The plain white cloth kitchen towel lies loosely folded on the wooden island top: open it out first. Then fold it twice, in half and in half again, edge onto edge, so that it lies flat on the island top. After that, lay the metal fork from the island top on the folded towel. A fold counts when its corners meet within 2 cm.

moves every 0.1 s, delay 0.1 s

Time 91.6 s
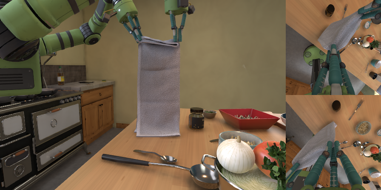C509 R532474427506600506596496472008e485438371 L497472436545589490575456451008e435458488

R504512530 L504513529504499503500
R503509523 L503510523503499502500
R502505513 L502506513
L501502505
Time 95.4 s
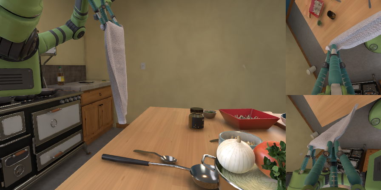C509 R463458423528583549484554418008e469426330 L471457458557582498458527413007e409448509

R474560505491501510500 L475560507501501516500
R484564503489500509500 L485564504501500516500
R494566499487500508500 L494566500501499517500
R501567497486500507500 L502567497501499517500
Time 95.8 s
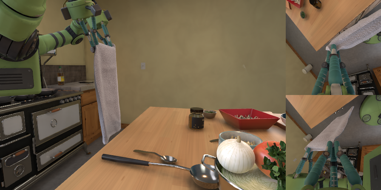C509 R454479425519590540477544413008e472425337 L463477460541591498452520415007e406454514

R505567496485500507500 L506567496501499516500
R507567496485501507500e519512535 L507567496501499515500
R509567496485501506500e519516535 L508565496501499514500
R513566495486500505500e520520532 L512564495501500512500
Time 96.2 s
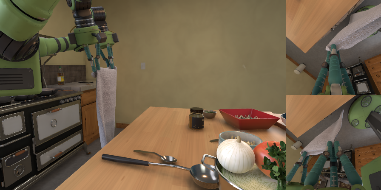C509 R456502423511596524474526407008e479429348 L465501459523597499449511415007e412465514

R516563493488500505500e520524528 L515561493501500510500
R516553493491500504500e518523521 L516552493500500507500
R514541493493500502500 L513540494500500504500
R508525496496500501500 L507523497500500502500
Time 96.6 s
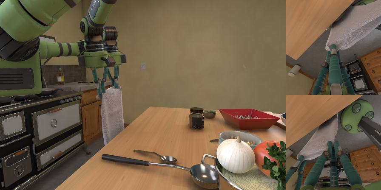C509 R460523422506599511472512405007e485436358 L470522456511599500448505414007e419475510

hold
hold
hold
hold
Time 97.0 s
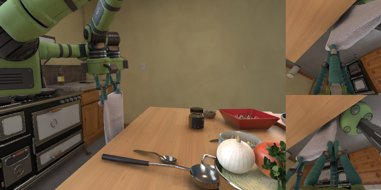C509 R461527421506599509472510404008e487439360 L471526456510600500448505415007e421478509

L501500500
hold
hold
hold
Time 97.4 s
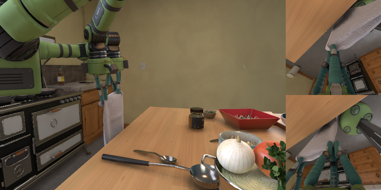C509 R462527421506599509472510404008e487439360 L471526456510600500448505415007e421478509

hold
hold
hold
hold
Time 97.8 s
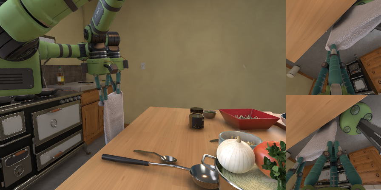C509 R462527421506599509472510404008e487439360 L471526456510600500448505415007e421478509

hold
hold
hold
hold
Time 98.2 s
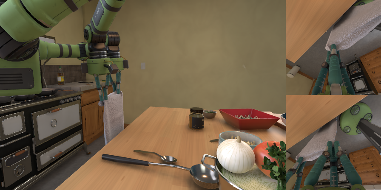C509 R462527421506599509472510404008e487439360 L471526456510600500448505415007e421478509

hold
hold
hold
hold
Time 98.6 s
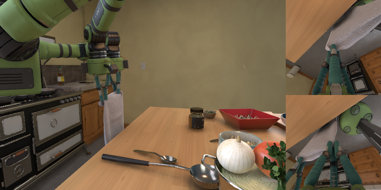C509 R462527421506599509472510404008e487439360 L471526456510600500448505415007e421478509

hold
hold
hold
hold
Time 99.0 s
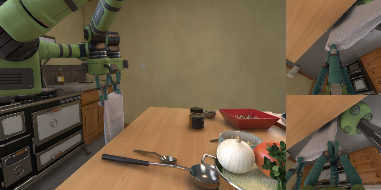C509 R462527421506599509472510404008e487439360 L471526456510600500448505415007e421478509

hold
hold
hold
hold
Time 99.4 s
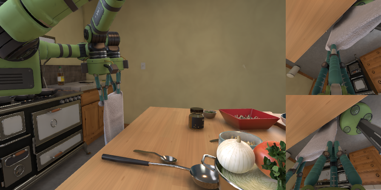C509 R462527421506599509472510404008e487439360 L471526456510600500448505415007e421478509

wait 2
R507504497 L507504498
R515509494 L514509495
R526515490 L525515490
R534519488499500500500 L533519487
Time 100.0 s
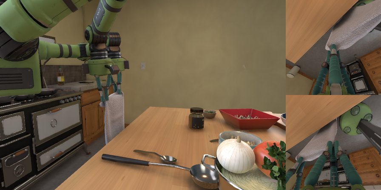C509 R464528420506599509473510404008e488440359 L473527455510600500448505415007e422478508

R539520485 L539520484501500499500
R541517484 L540518483500500498500e524504473
R542512483499501499500 L541513483500500497500
R542508483498501499500e505520474 L542508483500500496500
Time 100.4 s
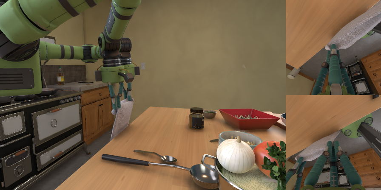C509 R476535416505600508473509404007e491447351 L486534450510600500448505415007e430481499

R543505482497501499500e504519476 L543505482500500496500
R544504482497500500500e504522476 L544504482499500496500
R544503482e502521478 L544503482499500496500
R544501482498500500500e501517481 L543501482499500495500
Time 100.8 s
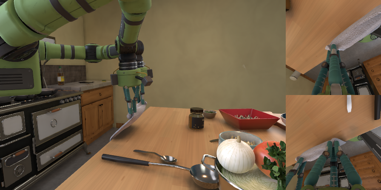C509 R491537409506600505472507404007e493454342 L501536444513599499449506414007e438482488

R543498482498500499500 L543498482498500492500
R543495482 L542495483498500489500
R542492483 L542492483497500487500
R543490483499501499500 L542491483497500486500
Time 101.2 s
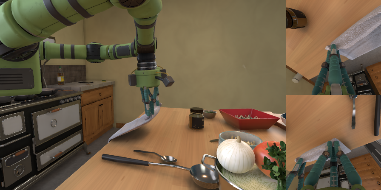C509 R507537403506600503473505404008e493459335 L516536438521598497449508414007e444482475

R542489483 L541489484497500486500
R540488484499500499500 L540488485497501485500
R536487486499500498500 L536487486497501485500
R533486488 L532487488497500486500
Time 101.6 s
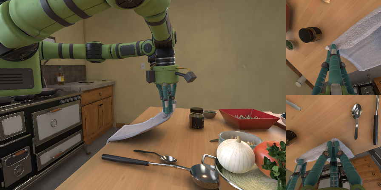C509 R522533397506600503472504404007e492460333 L530533432536593493451513414007e446482465

R530485489499500497500 L529486489497500486500
R528485490 L528486490497500486500
R524487492500500498500 L524487492498500488500
R518490493 L518490494498500491500
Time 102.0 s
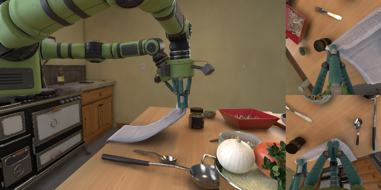C509 R533528393509600502473504404007e492460333 L541528428551586490453518414007e447482460

R511495496 L511494497
R504498498500500499500 L505497498499500497500
hold
hold
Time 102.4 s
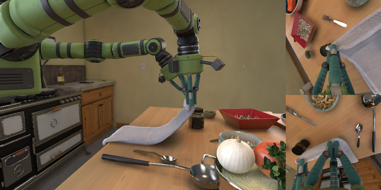C509 R538526391510599502473505404007e492459333 L546525426557581489454520413007e448482457

hold
hold
R501500500
hold
hold
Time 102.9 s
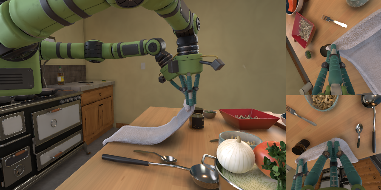C509 R538526391510599502473505404007e492459333 L546525426557581488454520413007e448482457

L500500501
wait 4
R502497499 L502497499500500498500
R504494498 L505494498499500496500
R507489497 L508490497499500494500
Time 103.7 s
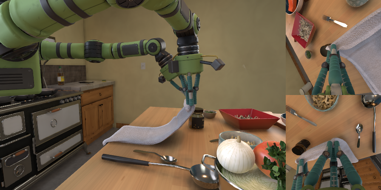C509 R538526391510599502473505404007e492459333 L546525426558581488455520413007e447482457

R510486496500501499500 L510487496498501493500
R511484496e498492503 L511484496498501492500
R512484496500500499500 L511484496498500492500
R510486496500500499500 L510486497498500493500
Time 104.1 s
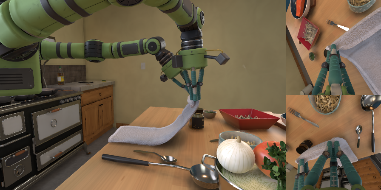C509 R541521390511599503472506404007e492458334 L549521425563576487456522413007e447481458

R508489497 L508490497499500495500
R504494498 L505494498
L502497499500500498500
hold
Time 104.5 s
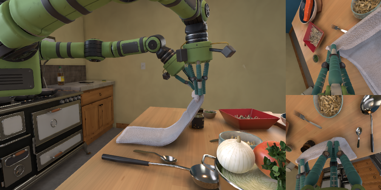C509 R544517389512599503472506404007e491456334 L552517424568572486457523413007e448481457

hold
hold
hold
R502497500 L501497499499500499500
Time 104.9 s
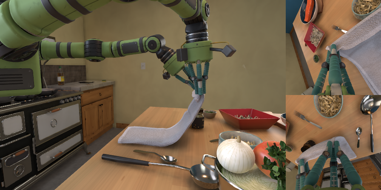C509 R544517389512599503472506404007e491456334 L552517424569571486457524413007e448481458

R503493499500499500500 L502493499
R506487499500498500500 L504487500498499498500
R507483499499498500500 L505484500497499497500
R507484500499498500500 L504485500497498497500
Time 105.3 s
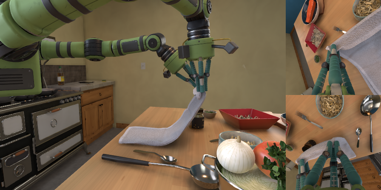C509 R545514389512599503474506404007e491456335 L553514423570570485458523412007e448480457

R505487500 L503488500
R503492500 L502492501499499498500
hold
L501499500
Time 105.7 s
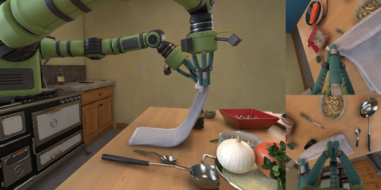C509 R547510389512599503475505403007e492455337 L553510424572568484460522411007e448478457

hold
hold
R500500500500499500500
hold
R500501500 L499501500499500500500
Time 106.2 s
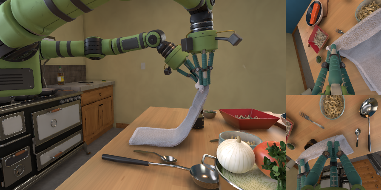C509 R547510389512599503476505403007e492454337 L554510424572568484460522411007e448478457

R497508500 L496508501499500503500
R492518501499499501500 L491517502499500507500
R483529503499499503500e501505496 L482528504498500512500e500504505
R473536504499498504500e501509492 L473534505498500517500
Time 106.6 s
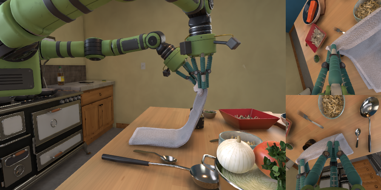C509 R545514389511599502476505403007e492455336 L552514424568571484459519411007e447479458

R462533507499498504500 L462532509498501520500
R453525510499498504500 L453524511497502521500
R448517512499498503500 L447516513497502521500
R446515513499498503500 L445513513497502521500
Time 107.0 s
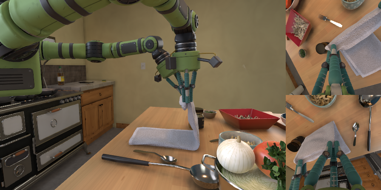C509 R532524392507600501478503402008e491458333 L539524427551584481455507411007e446481465

R450517511499499503500 L449516513498502520500
R455521509499499504500 L455520511499502518500
R463526508 L462525509500501514500
R468529507500500503500 L468527507501501511500
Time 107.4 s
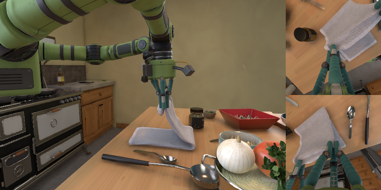C509 R515531396504600500480501402007e491458331 L521530431531593478453495412007e443484476

R472530506e504506506 L472530507501501509500e493512514
R473531506500500502500 L474530506501501508500e493513512
R475531506e506514507 L474531506501500508500e493513511
R476532505499500502500e507519507 L475531506501500507500e494514510
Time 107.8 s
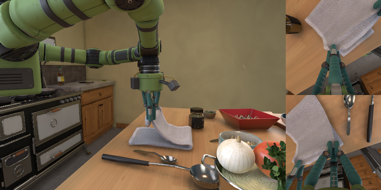C509 R505541398502600500479500402007e492461333 L511540433520596479453491412007e441488482

R479527505 L479527505500500506500
R484522503 L484521504500501505500
R490512502 L490513503
L495506501
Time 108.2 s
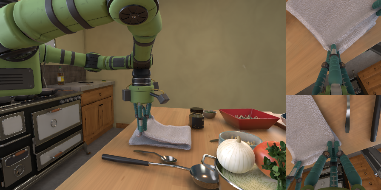C509 R498551400500600499479499402007e494466335 L504549435514597479453488412007e438493485

hold
hold
L501500500500500501500
R500500500
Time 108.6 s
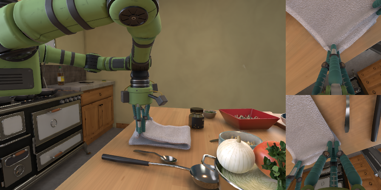C509 R497551400500600499479500402007e495467336 L504550435513597480453488412007e438494486

L500499500
hold
R499501500 L497501500
R498501499 L494504501
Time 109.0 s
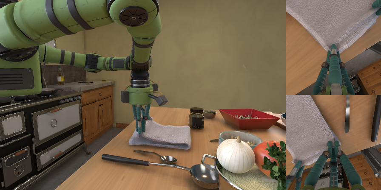C509 R497551400500600499479499402007e495467336 L504550435512597479453487412007e438494485

R497502499 L491510501
R496503499 L491514501
R496505499500500501500 L492518500
R496505499 L494520500501500500510
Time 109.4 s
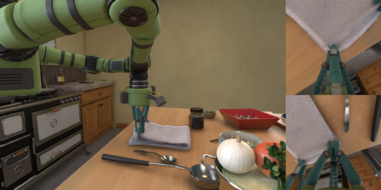C509 R496552400500600499479500402007e495467336 L501554435513597479453487412007e437495487

R498504499 L496516500501500500503
R499502499 L497509501500500500510
L498503502
L497500503500500500521
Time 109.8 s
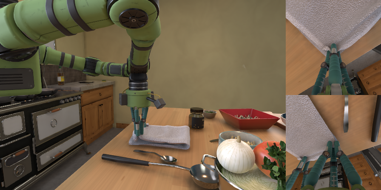C509 R496553399500600500479500402007e495468336 L500559436513597480453488412015e436498488

L497499503
L497498504500500500511
L497498505
L497497505
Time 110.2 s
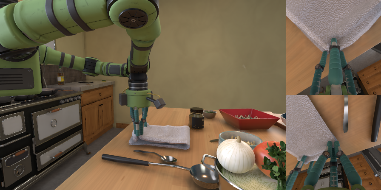C509 R496553399500600499479499402007e495468336 L498558437513597480453488412043e435499489

L497491505
L497483505500501500500
L498482505503511501500
L498486504506523501500
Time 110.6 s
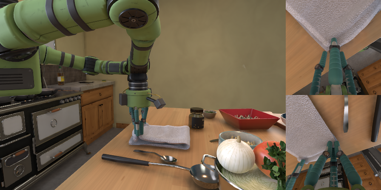C509 R496553399500600499479499402007e495468336 L497555439513597480452488413043e434497491

L499490504508532502500
L499492504509536502500e511485487
L499493505509537502500e510486487
L498493505509536502500e510485487
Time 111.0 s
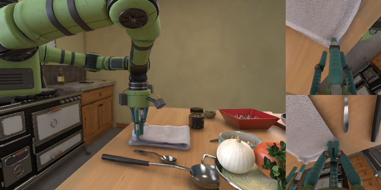C509 R496553399500600499479499402007e495468336 L497551440504599486424494436043e437493488

L498494505507531502500
L499495504506524501500
L500497502503515501500
hold
